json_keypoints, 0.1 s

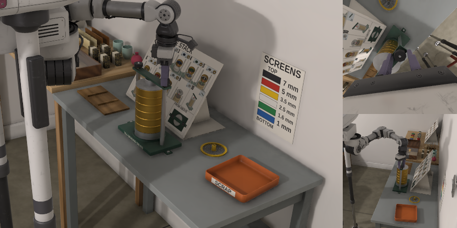R 641 40 257, 0 0 -100, -67 -74 0, 39. Base. Camera -329 -1234 959, 55 70 -46, 80 -60 5
{"arm": {"points": [641.0, 40.3, 377.2, 660.3, 61.7, 257.1, 621.1, 18.1, 257.3]}, "base": [0.0, 0.0, 0.000]}

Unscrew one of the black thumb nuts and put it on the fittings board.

{"arm": {"points": [641.1, 39.6, 377.1, 668.4, 49.3, 257.0, 613.1, 29.7, 257.2]}}
